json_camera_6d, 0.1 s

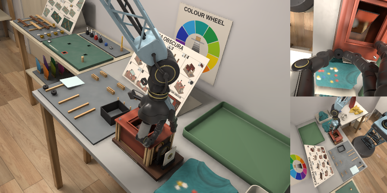R 20 139 868, -10 80 59, 60 -43 67, 20, tips 0 -23 175, 30 94 176, 0 20 178, -30 95 176. Camera 768, 10 -80 -59
{"arm": {"position": [0.020, 0.139, 0.868], "rotation": [-0.794, -0.421, 0.439, 0.601, -0.429, 0.675], "gripper": 0.020, "thumb": [0.000, -0.023, 0.175], "index": [0.030, 0.094, 0.176], "middle": [0.000, 0.020, 0.178], "ring": [-0.030, 0.095, 0.176]}}

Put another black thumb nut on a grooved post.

{"arm": {"position": [0.018, 0.139, 0.868], "rotation": [-0.462, -0.559, 0.689, 0.882, -0.209, 0.422], "gripper": 0.005, "thumb": [0.000, -0.015, 0.173], "index": [0.030, 0.094, 0.176], "middle": [0.000, 0.007, 0.173], "ring": [-0.030, 0.095, 0.176]}}
